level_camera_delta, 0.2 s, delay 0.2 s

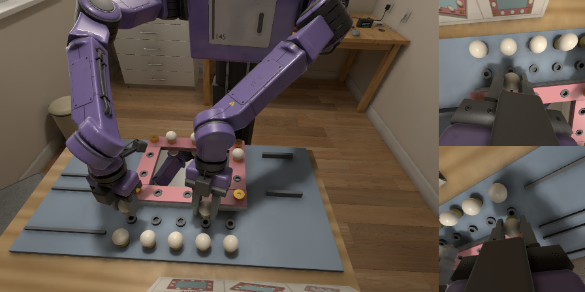R -213 503 301, 0 100 -1, -95 0 31, 34. L -21 503 293, -9 96 -28, -95 0 30, 34. Base. Camera 1398, 2 70 72, 100 -3 0

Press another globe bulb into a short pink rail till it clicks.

R507474580500500500492 L515484601500500500492 B500500500
